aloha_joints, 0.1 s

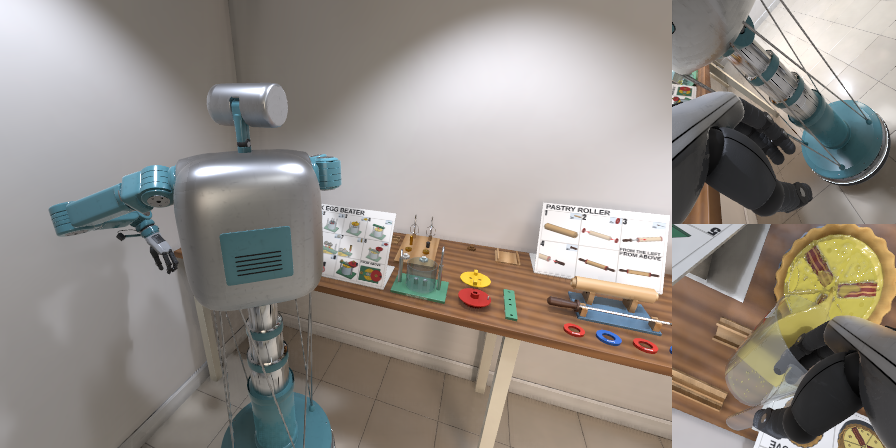R joints 85 13 -98 83 58 -101 -50, 514 -171 1075, 48 -81 -33, -17 29 -94, 41, tips 16 20 124, 22 76 125, 4 76 125. L joints 42 67 -62 98 105 -83 -111, 299 337 949, 1 0 -100, 67 74 1, 33, tips 15 -23 125, 21 -71 126, 4 -71 125. Torso joints 437. Base. Camera -955 23 1585, 89 -26 -38, -29 -96 -1
[0.726, 1.176, -1.085, 1.708, 1.831, -1.455, -1.933, 0.35, 0.015, -0.023, 0.125, 0.021, -0.071, 0.126, 0.004, -0.071, 0.125, 1.485, 0.236, -1.713, 1.449, 1.015, -1.766, -0.878, 0.43, 0.016, 0.020, 0.124, 0.022, 0.076, 0.125, 0.004, 0.076, 0.125, 0.437, 0.000, 0.000, 0.000]

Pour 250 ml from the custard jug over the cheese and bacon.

[0.726, 1.177, -1.085, 1.708, 1.832, -1.454, -1.933, 0.35, 0.015, -0.022, 0.125, 0.021, -0.070, 0.126, 0.004, -0.071, 0.125, 1.485, 0.227, -1.720, 1.453, 1.003, -1.774, -0.863, 0.28, 0.019, 0.057, 0.111, 0.021, 0.050, 0.117, 0.004, 0.061, 0.120, 0.437, 0.000, 0.000, 0.000]
